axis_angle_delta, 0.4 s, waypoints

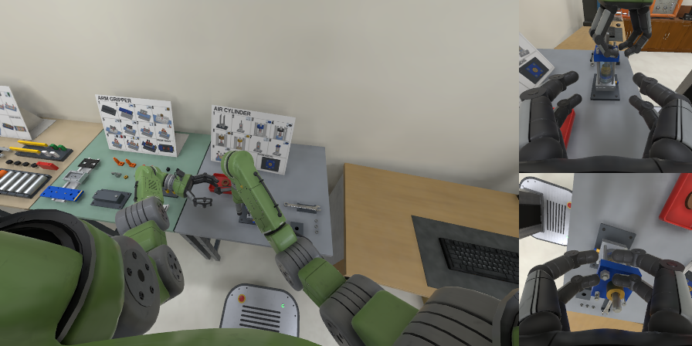R 431 123 152, 0 0 -100, 95 30 0, 15, tips 18 -15 130, 18 15 131, -18 16 130, -18 -16 131. L 461 259 160, 0 -97 -26, -100 0 0, 72, tips 18 44 147, 18 -44 147, -18 -43 147, -18 44 146. Base. Camera 106 13 829, 58 8 -81, 14 -99 0

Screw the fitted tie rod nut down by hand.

right position: -0.9 -0.8 -0.1; rotation: 0.00 0.00 1.00 41.8; gripper: 1.5; thumb: 0.0 0.0 0.0; index: 0.0 0.0 0.0; middle: 0.0 -0.1 0.0; ring: 0.0 -0.1 0.0
left position: 0.0 0.0 0.0; gripper: 7.2; thumb: 0.0 0.0 0.0; index: 0.0 0.0 0.0; middle: 0.0 0.0 0.0; ring: 0.0 0.0 0.1
base: 0.0 0.0 0.0
